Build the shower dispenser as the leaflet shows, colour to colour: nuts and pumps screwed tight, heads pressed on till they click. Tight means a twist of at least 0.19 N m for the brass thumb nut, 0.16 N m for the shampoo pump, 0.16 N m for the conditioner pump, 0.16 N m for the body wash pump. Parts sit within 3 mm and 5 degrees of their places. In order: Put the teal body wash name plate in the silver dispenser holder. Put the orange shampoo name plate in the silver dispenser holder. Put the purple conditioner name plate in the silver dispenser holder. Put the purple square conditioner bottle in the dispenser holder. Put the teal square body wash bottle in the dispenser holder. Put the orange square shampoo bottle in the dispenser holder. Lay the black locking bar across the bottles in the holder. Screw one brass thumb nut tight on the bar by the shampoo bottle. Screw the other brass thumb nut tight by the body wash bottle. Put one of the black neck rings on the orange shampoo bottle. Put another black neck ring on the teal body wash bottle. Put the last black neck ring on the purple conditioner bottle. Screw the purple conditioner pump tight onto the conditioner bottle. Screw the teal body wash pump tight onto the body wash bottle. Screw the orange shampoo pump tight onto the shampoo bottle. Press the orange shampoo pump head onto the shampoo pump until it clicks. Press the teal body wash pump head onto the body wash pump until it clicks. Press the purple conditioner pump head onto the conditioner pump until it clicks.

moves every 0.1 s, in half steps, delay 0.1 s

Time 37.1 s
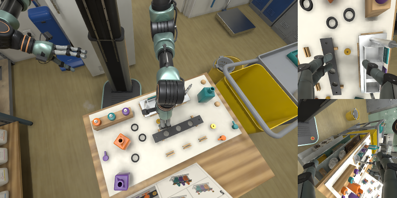C567 R426625343575565506565424502126t500425646i512574647m488574647e371584418 L518644282501600497479503598066t500542646i512459646m488459647e515599362

L481476397501514502500
L480476395500514500500
L480476395502514499500
L480476395502514499500
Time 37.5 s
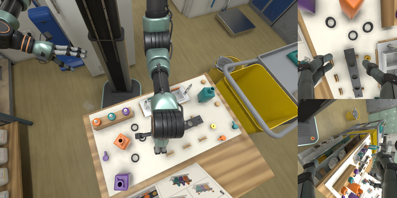C567 R426625342575565506565424502126t500425646i512574647m488574647e371584418 L514639260501600499490501599066t500542646i512459646m488459647e509592339

L481478400500514500500
L480478405498514501500
L486482427500512500500
L490486450500508500500
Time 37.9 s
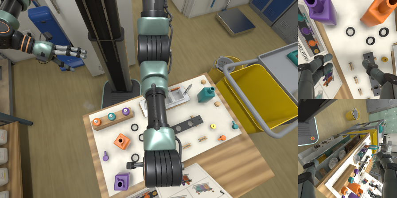C567 R426625342575565506565424502126t500425646i512574647m488574647e371584418 L510635240501600501500499600066t500542646i512459646m488459647e506578319

L494492476
hold
hold
hold
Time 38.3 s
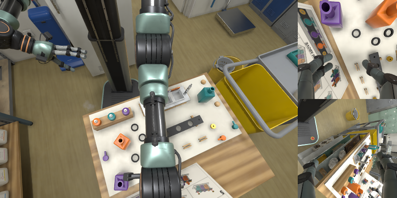C567 R426625343575565506565424502126t500425646i512574647m488574647e371584418 L509634236500600500501500600066t500542646i512459646m488459647e506574316

hold
hold
B502496500
B506485500
B512470500
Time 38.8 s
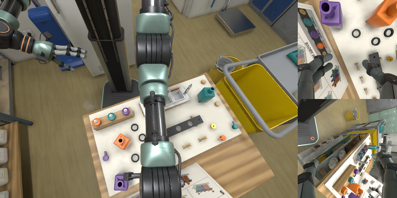C567 R426625342575566506566424502126t500425646i512574647m488574647e369584417 L508634236500600500501500600066t500542646i512459646m488459647e503574315

B517458500
B520452500
L486496496 B520453500
B516461500
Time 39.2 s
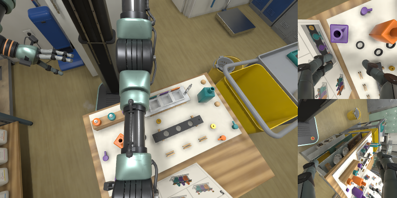C567 R407625334575565506565424502126t500425646i512574647m488574647e349584408 L489634228500600500501500600066t500542646i512459646m488459647e484574306

B510474500
hold
hold
hold
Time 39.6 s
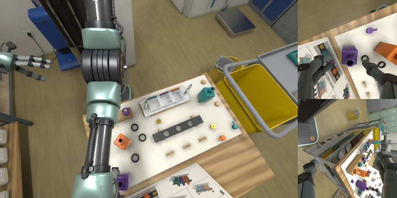C567 R397625330576565507565424502126t500425646i512574647m488574647e345584406 L480634223501600501501499600066t500542646i512459646m488459647e478575304

hold
hold
hold
hold
